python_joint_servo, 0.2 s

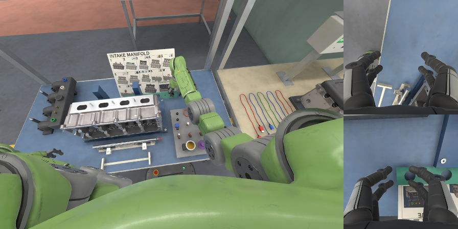R joints -8 27 30 36 143 114 62, 621 -116 28, 0 0 -100, 2 100 0, 35, tips 18 -26 147, 18 26 146, -18 25 147, -18 -26 147. L joints 68 -9 48 74 119 149 -113, 232 570 67, 0 0 -100, 96 27 0, 88, tips 18 52 147, 18 -52 147, -18 -52 147, -18 52 147. Torso joints 641. Base. Camera 95 -7 748, 45 -7 -89, -14 -99 0
right.servo_j([-0.146, 0.476, 0.530, 0.626, 2.488, 1.992, 1.078])
right.gripper.move(0.035)
right.move_thumb(0.018, -0.026, 0.147)
right.move_index(0.018, 0.026, 0.146)
right.move_middle(-0.018, 0.025, 0.147)
right.move_ring(-0.018, -0.026, 0.147)
left.servo_j([1.189, -0.164, 0.843, 1.293, 2.083, 2.597, -1.980])
left.gripper.move(0.088)
left.move_thumb(0.018, 0.052, 0.147)
left.move_index(0.018, -0.052, 0.147)
left.move_middle(-0.018, -0.052, 0.147)
left.move_ring(-0.018, 0.052, 0.147)
torso.move(0.641)
base.move(0.000, 0.000, 0.000)

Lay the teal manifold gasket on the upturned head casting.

right.servo_j([-0.144, 0.495, 0.478, 0.618, 2.520, 1.931, 1.106])
right.gripper.move(0.036)
right.move_ring(-0.018, -0.025, 0.147)
left.move_ring(-0.018, 0.052, 0.146)
